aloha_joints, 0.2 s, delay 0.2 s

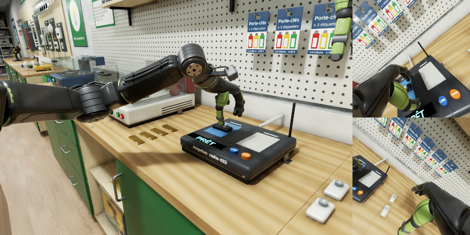R joints 129 29 -106 80 -86 75 -129, 575 -133 1224, 0 0 -100, 100 0 0, 96, tips 15 -12 123, 21 106 124, 4 106 125, -13 107 122, -28 104 102. L joints 69 28 -55 87 35 -79 45, 646 147 1023, 16 0 -99, -99 1 -16, 56, tips 15 -12 124, 24 -82 125, 7 -83 125, -10 -40 66, -22 -40 59. Torso joints 428. Camera 134 -243 1255, 58 74 -34, 77 -63 -4
[1.211, 0.493, -0.960, 1.513, 0.618, -1.384, 0.777, 0.58, 0.015, -0.012, 0.124, 0.024, -0.082, 0.125, 0.007, -0.083, 0.125, -0.010, -0.040, 0.066, -0.022, -0.040, 0.059, 2.244, 0.503, -1.845, 1.401, -1.503, 1.318, -2.256, 1.00, 0.015, -0.012, 0.123, 0.021, 0.106, 0.124, 0.004, 0.106, 0.125, -0.013, 0.107, 0.122, -0.028, 0.104, 0.102, 0.428]

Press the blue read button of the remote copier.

[1.150, 0.486, -1.003, 1.674, 0.497, -1.427, 0.917, 0.58, 0.015, -0.012, 0.124, 0.024, -0.083, 0.125, 0.007, -0.083, 0.125, -0.010, -0.040, 0.066, -0.021, -0.040, 0.059, 2.244, 0.503, -1.845, 1.401, -1.503, 1.318, -2.256, 1.00, 0.015, -0.012, 0.123, 0.021, 0.106, 0.124, 0.004, 0.106, 0.125, -0.013, 0.107, 0.122, -0.028, 0.104, 0.102, 0.428]
